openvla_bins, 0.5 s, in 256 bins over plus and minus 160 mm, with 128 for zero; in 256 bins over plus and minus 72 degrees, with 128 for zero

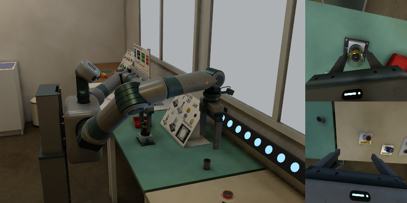R 232 154 1295, 0 95 31, 23 31 -92, 128. L -48 174 2027, 0 95 31, -60 -25 76, 69. Base. Camera 890, 0 -95 -31

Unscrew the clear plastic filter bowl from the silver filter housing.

128 128 128 128 128 128 255 128 128 128 128 139 132 35 128 128 128
